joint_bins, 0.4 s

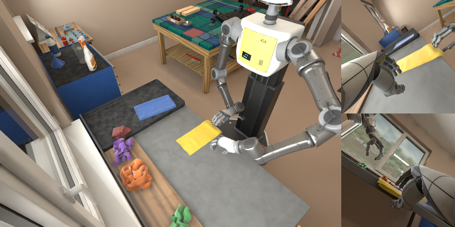R joints -1 12 -71 76 -102 -74 119, 405 26 -3, 86 0 -50, 50 1 86, 46, tips 13 20 134, 25 82 136, 6 82 135, -11 83 132. L joints 50 64 -83 86 -28 31 83, 590 218 100, 7 -25 -96, -26 93 -26, 35, tips 14 -25 134, 24 -76 135, 6 -77 135, -11 -77 132. Torso joints 791. Base. Camera 1134 607 1061, -37 -59 -72, -81 59 -7

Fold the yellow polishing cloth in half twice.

134 126 132 124 132 132 130 114 128 128 128 128 128 128 128 128 128 128 128 128 128 128 128 128 128 128 128 86 128 128 128 128 128 128 128 128 128 128 128 128 128 128 128 128
